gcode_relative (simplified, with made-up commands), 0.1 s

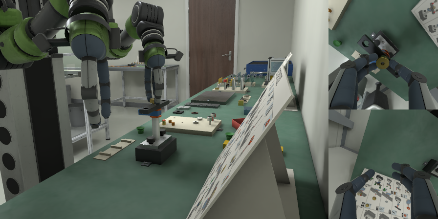R 442 -348 212, 0 0 -100, -50 87 0, 38, tips 0 -28 145, 12 27 147, -12 27 147. L 393 -18 175, -2 3 -100, 62 -78 -3, 25, tips 0 21 145, 12 -20 147, -12 -21 146. Base. Camera 711 -693 313, -39 89 -23, 92 39 -3

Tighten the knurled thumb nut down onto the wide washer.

T2 G91 G1 X0.0 Y0.0 Z0.0 A0.0 B0.0 C-1.2 S23.2
T2 M100 (thumb) 0.0 -1.2 0.6
T2 M100 (index) 0.0 1.7 0.0
T2 M100 (middle) 0.0 1.6 0.1
